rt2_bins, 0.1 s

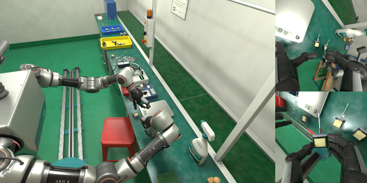R 658 -82 873, -12 49 -86, 50 -72 -48, 35, tips 0 -26 144, 23 26 146, 0 27 146, -23 26 146. L 687 17 922, 45 -47 -76, 28 -74 62, 19, tips 0 19 129, 23 -101 131, 0 -18 130, -23 -101 131. Base. Camera 461 -589 1639, 20 72 -67, 96 -27 0

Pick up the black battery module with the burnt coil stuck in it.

0 126 132 129 131 129 131 214 128 128 128 128 128 128 128 128 128 128 128 128 129 122 121 128 136 133 215 128 128 128 128 128 128 128 128 128 128 128 128 128 128 128
